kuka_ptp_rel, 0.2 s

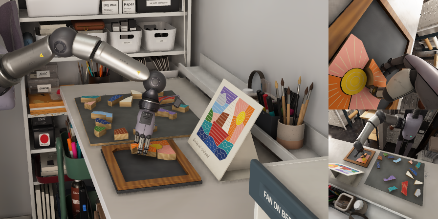R joints 128 27 -9 63 -30 -75 95, 490 -423 40, -7 35 -93, -42 -86 -29, 29, tips 12 18 104, 19 59 106, 5 59 105, -8 36 47. Torso joints 771. Base. Camera 120 -1895 675, 27 91 -32, 96 -28 0

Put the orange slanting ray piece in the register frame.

PTP_REL {A1 -0.66, A2 -0.10, A3 0.23, A4 -0.78, A5 0.22, A6 -0.21, A7 -0.08}
GRIP(13.9)
